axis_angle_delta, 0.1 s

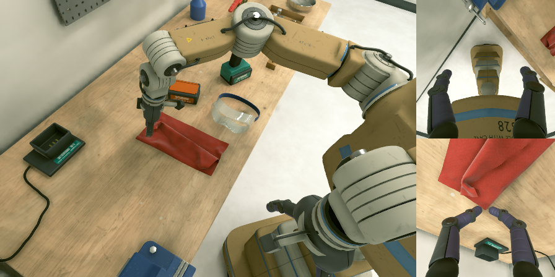R 533 -452 66, 18 -11 -98, 16 98 -8, 12, tips 0 -15 146, 0 14 146. L 347 5 277, 0 0 -100, 0 -100 0, 126, tips 0 75 146, 0 -74 147. Camera 536 38 709, -22 -52 -82, -96 27 9

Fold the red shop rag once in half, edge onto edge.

right position: 0.5 0.6 -0.1; rotation: 0.06 -0.14 -0.99 9.1; gripper: 1.2; thumb: 0.0 0.0 0.0; index: 0.0 0.0 0.0
left position: 0.0 0.0 -0.1; rotation: -0.97 -0.25 0.02 0.1
